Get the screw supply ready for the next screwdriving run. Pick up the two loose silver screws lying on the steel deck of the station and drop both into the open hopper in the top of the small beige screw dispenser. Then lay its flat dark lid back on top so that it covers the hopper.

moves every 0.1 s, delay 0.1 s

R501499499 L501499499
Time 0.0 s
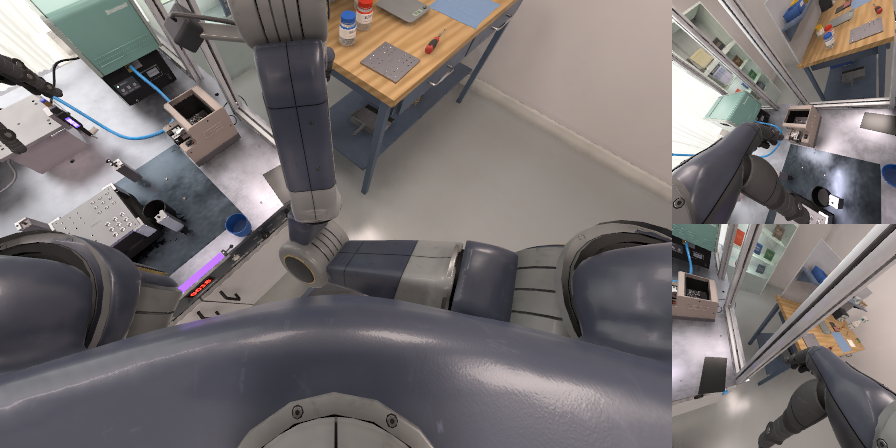C569 R487573335500600500497500600096t515488623i521606624m504606625r487607622l472604602e494589274 L380566323500600500503500400096t515512623i521394624m504394625r487393622l472396602e383582261

Lm500502500
Li498500500m500519499r500511501l500502501
Li496500500m500544485r500542494l502524507
Li495500500m502555462r502563467l506554496
Lm502540457r503550448l507560468
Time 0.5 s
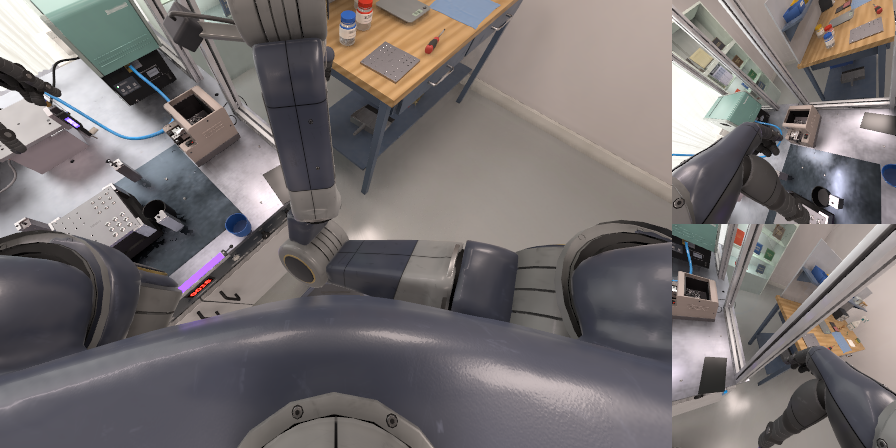C569 R486573336500600500497500600096t515488623i521606624m504606625r487607622l472604602e494589274 L380566323500600500503500400080t515512623i517394624m504440608r488439613l474424609e383582261

Li498500500m502517470l505537455
Ll501510465
Lm500501494l500500486
Lt500499500i500501500m500500495r500499495l500499494
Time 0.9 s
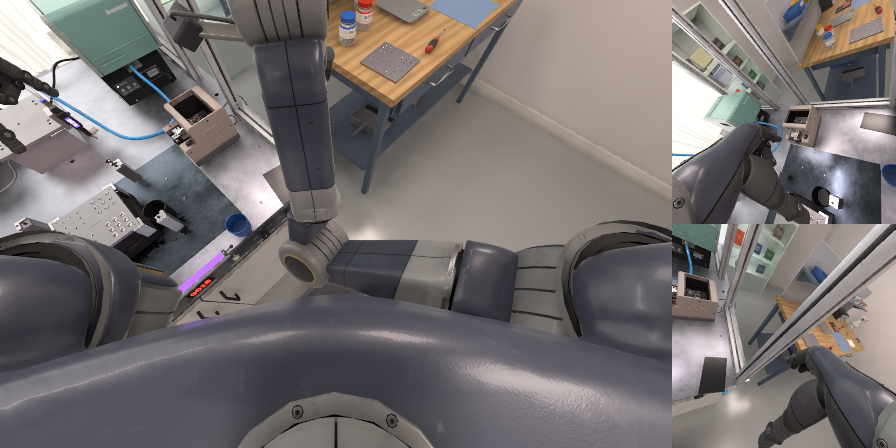C569 R486573336500600500497500600096t515488623i521606624m504606625r487607622l472604602e494589274 L380566323500600500503500400071t515512623i515395624m506457578r490461570l478461563e383582261

L505504499t500491501i500509501e501504496
L510513501t500486501i500512501e502509490
R502500498 L517524503t500486499i500515495e503513481
L523534504501501500500t500488493i500514489e506518475
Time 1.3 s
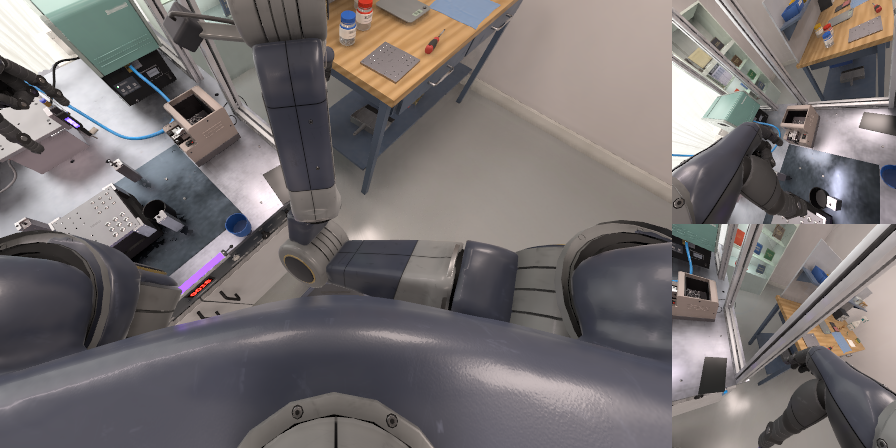C569 R487573335500600500497500600096t515488623i521606624m504606625r487607622l472604602e494589274 L384572324500600500503500400051t515499624i515409624m506457574r490460566l479461560e383585256

L527540505t500487485i500514483e512525481
L528543506501501500500t501490485i501511488
L529543507501501500500t501489489i501510494
L528543507501501500500t501489495i501509499
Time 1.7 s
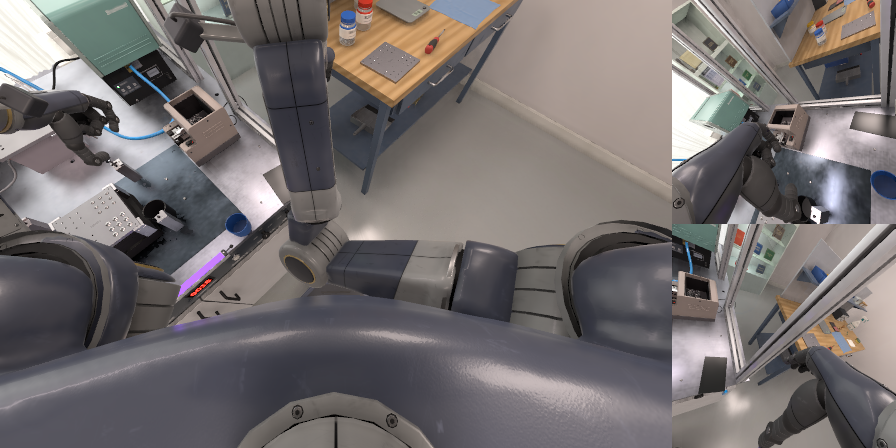C569 R487573335500600500497500600096t515488623i521606624m504606625r487607622l472604602e494589274 L396591327500600501502501400027t516484608i516426608m506457574r490460566l479461560e391598251

L528543506t501490498i502511500
L528544506502501500500t501490500i501505500e533532489
L528544506i501505500e535530488
L528543506i500502500e539528489
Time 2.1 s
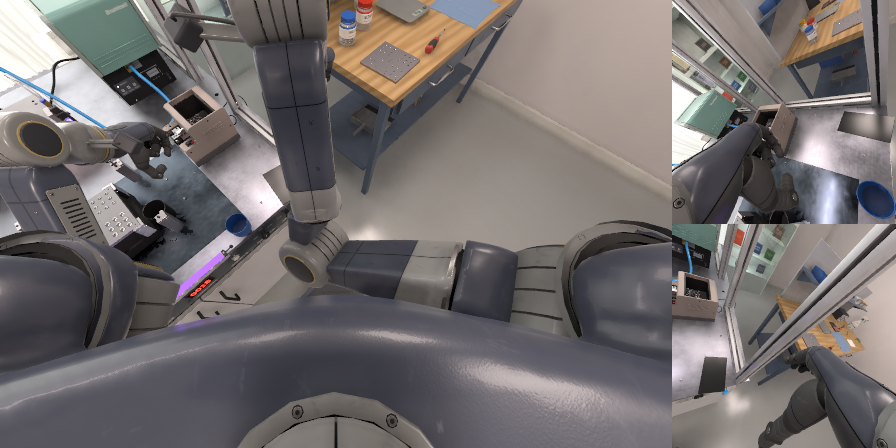C569 R487573335500600500497500600096t515488623i521606624m504606625r487607622l472604602e494589274 L407611331500600503501503400010t517471607i518435608m506457574r490460566l479461560e405612247

L528544506t499504499i500504499e543526490
L527545506501501500500t500496497i501510496m500500498r500500497l500500498e547524489
L526545505t500499499i500501499m500499500r499500500l501500500e551522489
R501499499 L525544506501501501500t501493498i501505498m500500499r500500499l500500499e563520495
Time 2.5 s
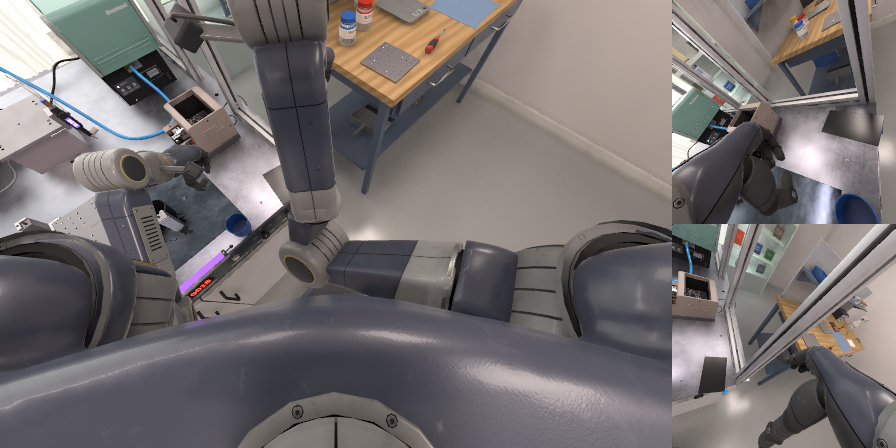C569 R486573335500600500497500600096t515488623i521606624m504606625r487607622l472604602e494589274 L419631334501600503500503400004t517469605i519442606m506457573r490460565l479461559e426623242

L525544507501501501500t500500501i499495502m500500501r500500501l500500501e578516502
L526545506m500500501r500500501
L526546504501501500500
L522543504
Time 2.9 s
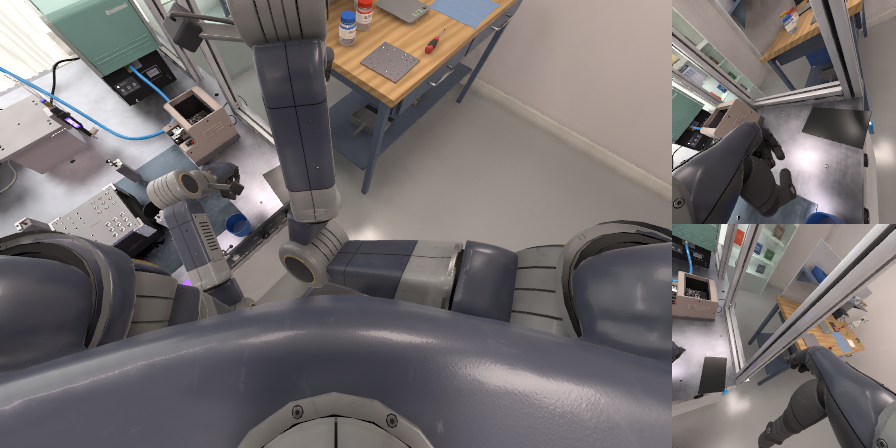C569 R486573335500600500497500600096t515488623i521606624m504606625r487607622l472604602e494589274 L429651337500600505498505400006t517468606i518437607m506456574r490460566l478461560e458626244

L518535503
L513524502
L508513501
hold
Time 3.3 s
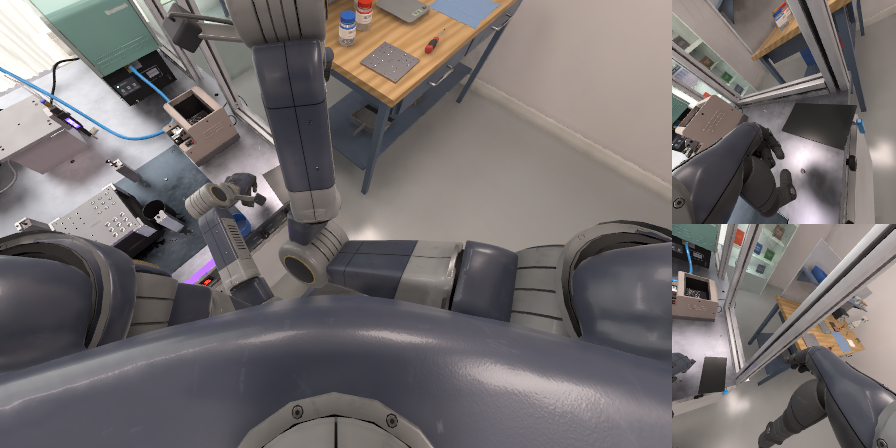C569 R486573335500600500497500600096t515488623i521606624m504606625r487607622l472604602e494589274 L435663339500600505498505400007t517469606i518437608m506456574r490460566l478461560e469625244

L501500499
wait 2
L501499499
hold
L502499498
hold
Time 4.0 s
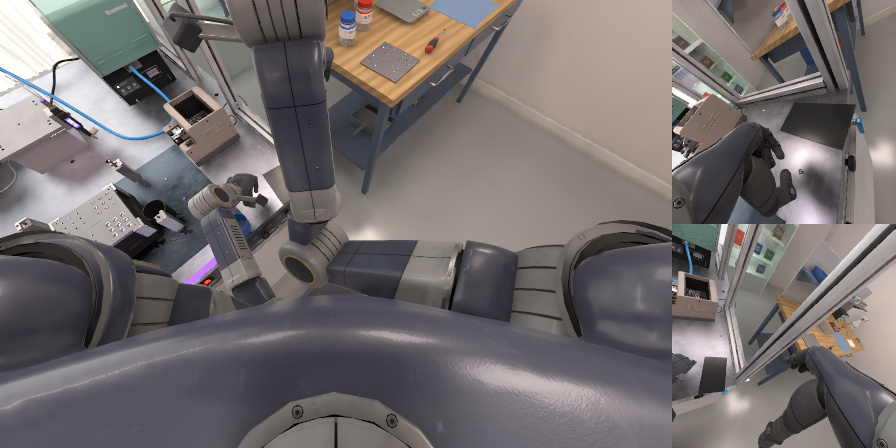C569 R486573335500600500497500600096t515488623i521606624m504606625r487607622l472604602e494589274 L435663338500600505498505400007t517469606i518437608m506456574r490460566l478461560e469624244

hold
hold
L501508499
L502517500
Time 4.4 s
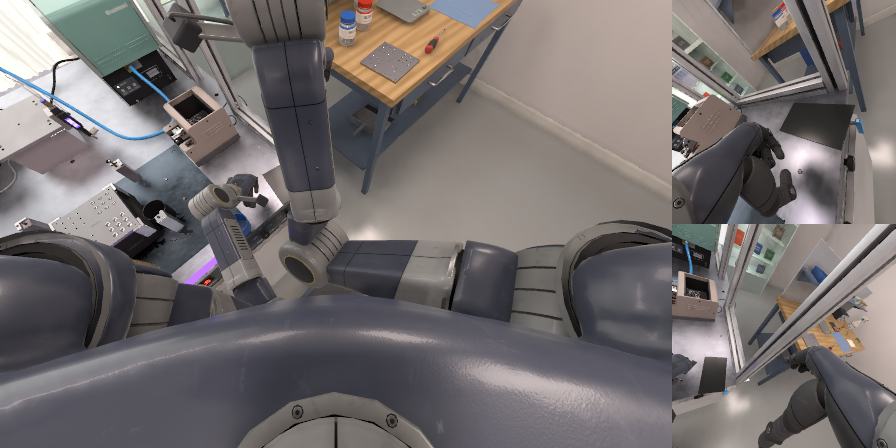C569 R486573335500600500497500600096t515488623i521606624m504606625r487607622l472604602e494589274 L435664338500600505498505400007t517469606i518437608m506456574r490460566l478461560e470624244

L502519500
L501518499
L501516499
L501514499t500496500i500504500
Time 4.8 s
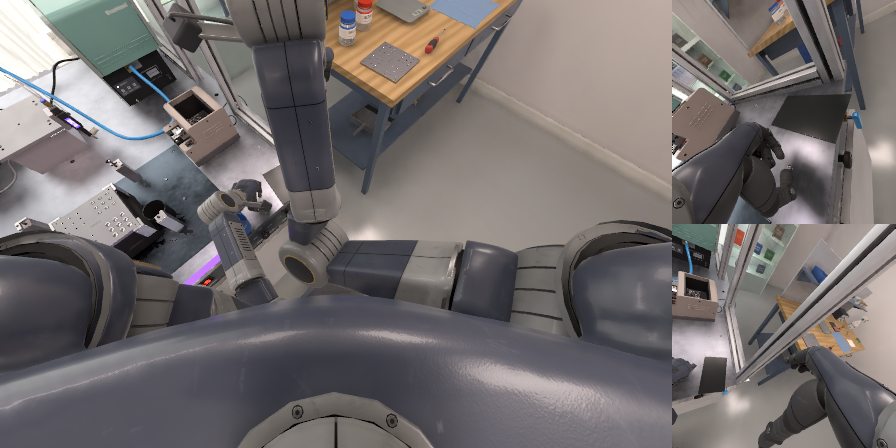C569 R486573335500600500497500600096t515488623i521606624m504606625r487607622l472604602e494589274 L435673339500600505498505400007t517469606i518437608m506456574r490460566l478461560e471624243

L501508499i500505500
L501503499
Lt500498500i500505500
L501500499i500505500
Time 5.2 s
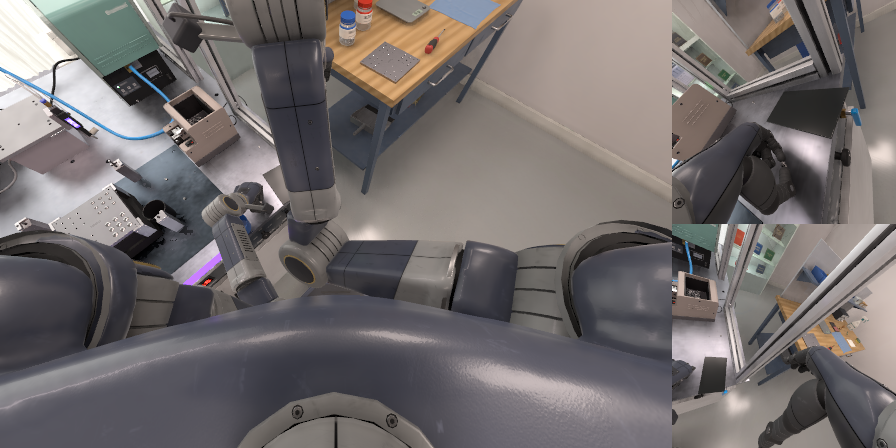C569 R486573335500600500497500600096t515488623i521606624m504606625r487607622l472604602e494589274 L435675339500600505498505400000t517465606i518442608m506456574r490460566l478461560e471624243

Lt500499500i500505500
Lt500501500i500501500
Lt501499498i501502498m500500498r500500498l501500498
Lt501498498m500500497r500500497
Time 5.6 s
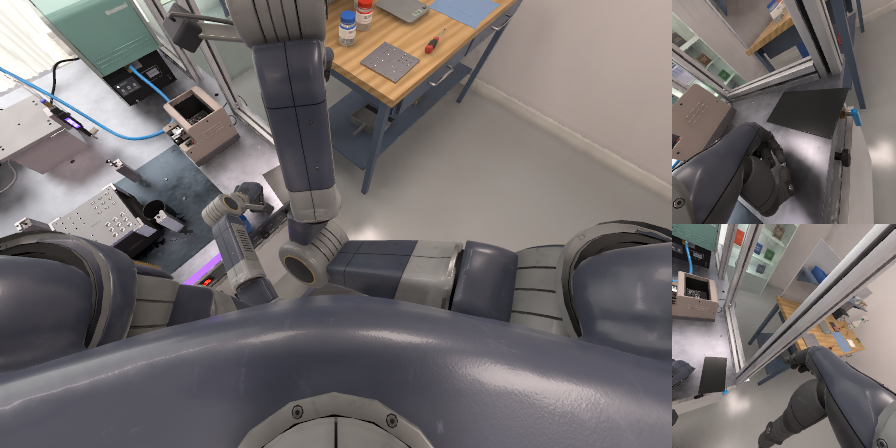C569 R486573335500600500497500600096t515488623i521606624m504606625r487607622l472604602e494589274 L436675339500600505498505400000t517465606i519445608m506456574r490460566l479461559e470624243

L501499499t501496499i501503499m500500497r500500497l501500497
L501492499m500500497r500500497
L500485500i500503499m500500497r500500497l500500498
L496480505501499501500m500500497r500500497l500500498e491503503
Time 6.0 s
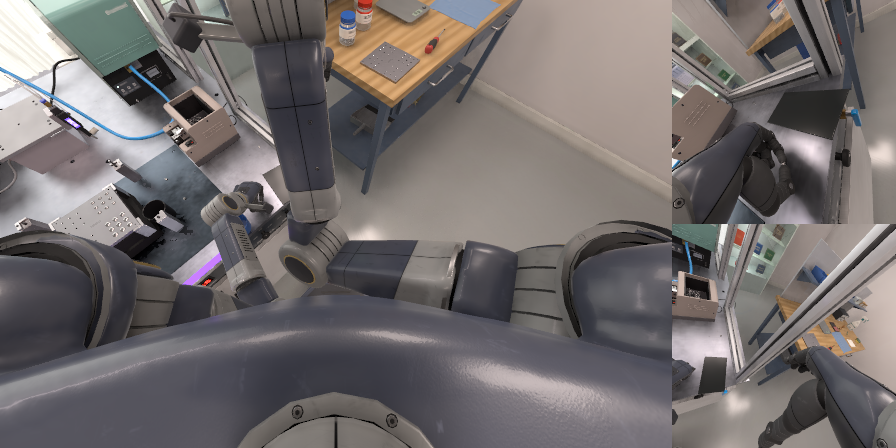C569 R486573335500600500497500600096t515488623i521606624m504606625r487607622l472604602e494589274 L435672339500600505498505400000t518463605i519445608m506456569r490460562l479461556e470624243

L492478511i500504498m500500497r500500497l500499498e476506503
L485474518502498501500m500500497l501499498e446509500
L480470523503497502500t500497499m500500497r500499498l500499498e421506501
L478467526503496502500e416498509
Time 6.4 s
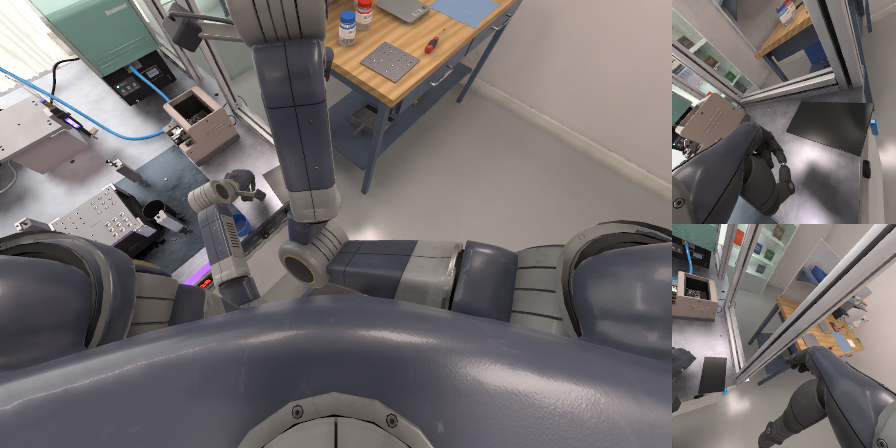C569 R486573335500600500497500600096t515488623i521606624m504606625r487607622l472604602e494589274 L429661346497600507501507400000t518463606i519446607m506456566r490460559l479460553e449627243

L478465528503496501500
L478465529503496501500t500498500i500502500m500499500r500499499l500499499
L479465529504496502500m500499500
L483471523503496502500r500498499
